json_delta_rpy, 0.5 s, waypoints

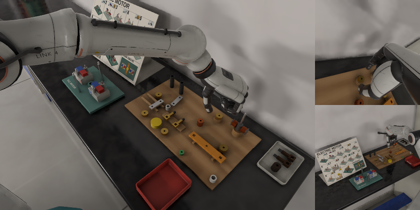R 716 -479 70, 2 -3 -100, 40 -92 4, 34, tips 21 28 177, 22 105 178, 9 62 105, -14 57 93, -30 56 84. Base. Camera 185 -518 606, 60 33 -73, 47 -88 -1

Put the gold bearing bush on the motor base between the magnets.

{"arm": {"position": {"x": -0.9, "y": -0.3, "z": -30.4}, "grip": 0.07, "thumb": {"thumb_x": 0.4, "thumb_y": 14.8, "thumb_z": -1.4}, "index": {"index_x": 0.2, "index_y": -15.8, "index_z": -1.4}, "middle": {"middle_x": 0.0, "middle_y": 0.2, "middle_z": -0.6}, "ring": {"ring_x": 0.0, "ring_y": -0.1, "ring_z": -0.5}, "little": {"little_x": 0.2, "little_y": 0.0, "little_z": -1.5}}, "base": {"forward": 0.2, "left": 0.7, "turn_left": 0.0}}
